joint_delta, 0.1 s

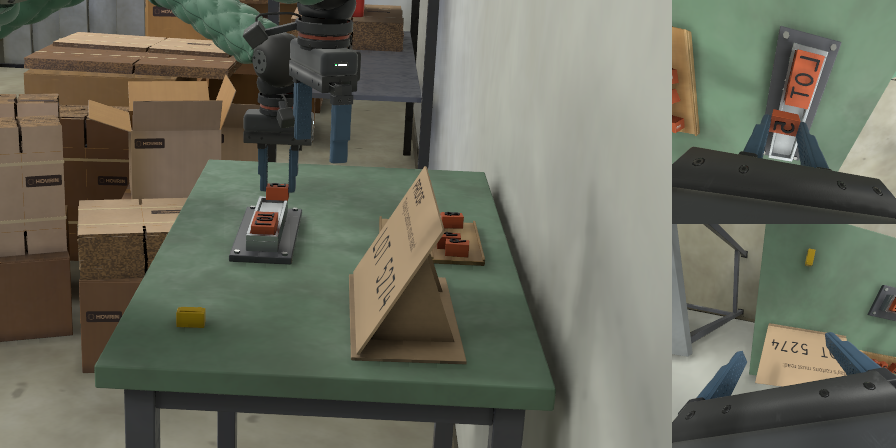R joints -18 124 28 117 -59 80 -142, 622 -401 279, 0 0 -100, 0 100 0, 110. L joints 111 29 -111 107 104 -75 138, 721 15 96, 1 0 -100, -90 43 -1, 36. Torso joints 614. Camera 98 -1664 625, 38 87 -32, 92 -39 4

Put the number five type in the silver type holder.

R499500500499500500500500 L497510496522495506514491
